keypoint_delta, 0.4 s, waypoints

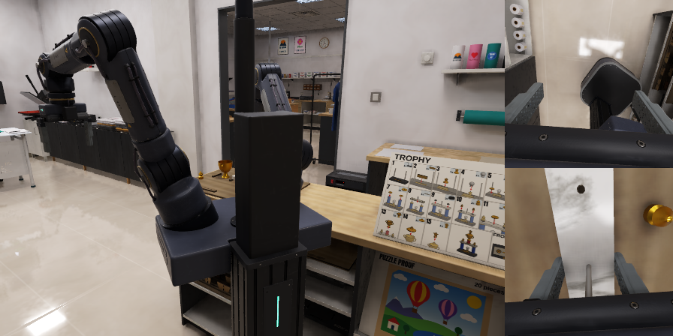R 7 440 1388, 0 100 1, 57 -1 82, 58. L -547 177 899, 0 100 0, 58 0 82, 110. Base. Camera 1361, 0 27 96, 100 0 0

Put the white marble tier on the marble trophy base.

R612400454506500505491502490 L500500500 B500500500
